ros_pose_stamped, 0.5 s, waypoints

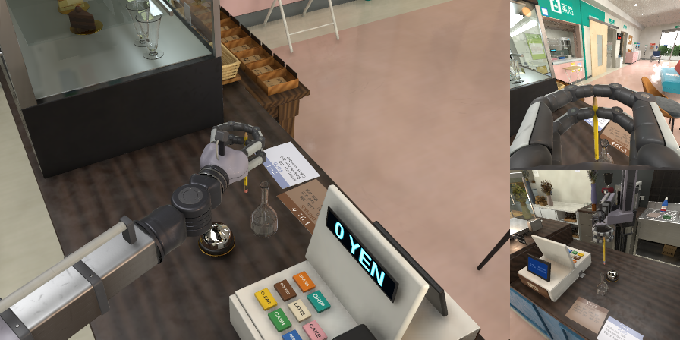R 372 844 333, 11 99 0, 99 -11 -1, 0, tips 18 -7 129, 18 4 129, -18 9 130, -18 -9 130. Camera 645 -31 1036, -21 72 -66, 96 28 1
pose: {position: {x: 0.3723, y: 0.8443, z: 0.3333}, orientation: {x: -0.528, y: -0.471, z: -0.525, w: 0.474}}
gripper: {position: 0.0000}
thumb: {thumb_x: 0.0184, thumb_y: -0.0067, thumb_z: 0.1293}
index: {index_x: 0.0184, index_y: 0.0037, index_z: 0.1293}
middle: {middle_x: -0.0184, middle_y: 0.0085, middle_z: 0.1300}
ring: {ring_x: -0.0184, ring_y: -0.0088, ring_z: 0.1299}

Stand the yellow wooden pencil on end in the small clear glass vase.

pose: {position: {x: 0.4006, y: 0.8970, z: 0.3298}, orientation: {x: -0.527, y: -0.472, z: -0.526, w: 0.473}}
thumb: {thumb_x: 0.0184, thumb_y: 0.0009, thumb_z: 0.1242}
index: {index_x: 0.0184, index_y: -0.0103, index_z: 0.1194}
middle: {middle_x: -0.0184, middle_y: -0.0064, middle_z: 0.1208}
ring: {ring_x: -0.0184, ring_y: 0.0057, ring_z: 0.1208}
